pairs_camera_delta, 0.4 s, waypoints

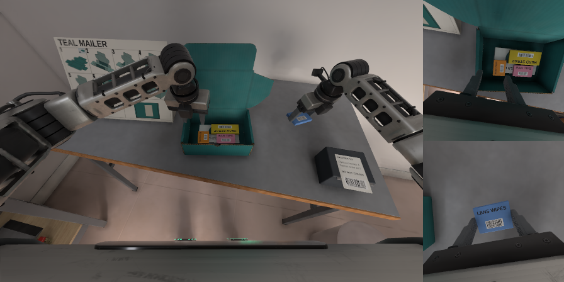R 345 -97 597, -6 38 92, 95 -26 17, 73. L -58 -71 504, 5 39 92, 99 12 -11, 48. Base. Head 0 56. Camera 521, 0 -56 -83

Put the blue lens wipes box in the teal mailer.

R: position x=-99 y=+15 z=-64 rotation rx=+0.0 ry=+5.8 rz=+8.8 grip=-5 | L: position x=-78 y=-39 z=-34 rotation rx=+8.8 ry=+17.4 rz=+20.1 grip=-5 | base forward=+0 left=+0 turn_left=+0.0
